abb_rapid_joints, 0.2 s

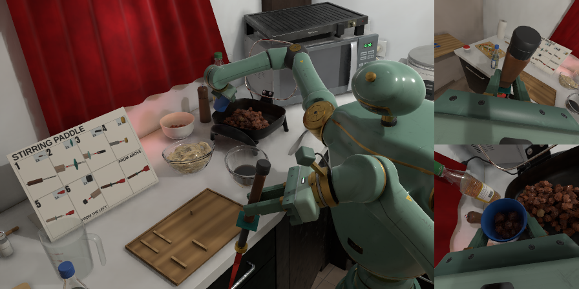R joints 59 123 -63 100 104 -118 4, 136 -762 1089, -46 -58 -67, -42 81 -41, 67. L joints 101 44 -51 108 100 -76 45, 561 111 1300, 68 -64 -36, -68 -73 0, 26. Torso joints 289. Base. Camera 883 643 1801, -38 -77 -51, -87 48 -8
T_ROB_R: MoveAbsJ [58.9,123.1,-62.6,99.6,104.1,-117.9,3.9], vmax, fine, tool0;
T_ROB_R: g_MoveTo 66.7;
T_ROB_L: MoveAbsJ [101.1,44.4,-50.6,108.4,99.8,-75.6,44.8], vmax, fine, tool0;
T_ROB_L: g_MoveTo 26.3;
Set_torso [288.8];
Set_base [0.0,0.0,0.0];

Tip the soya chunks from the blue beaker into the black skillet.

T_ROB_R: MoveAbsJ [59.9,125.4,-64.9,99.6,106.1,-115.1,8.6], vmax, fine, tool0;
T_ROB_R: g_MoveTo 56.9;
T_ROB_L: MoveAbsJ [101.0,44.4,-50.6,108.4,99.7,-75.5,44.8], vmax, fine, tool0;
T_ROB_L: g_MoveTo 0.2;
Set_base [-0.1,0.0,0.0];
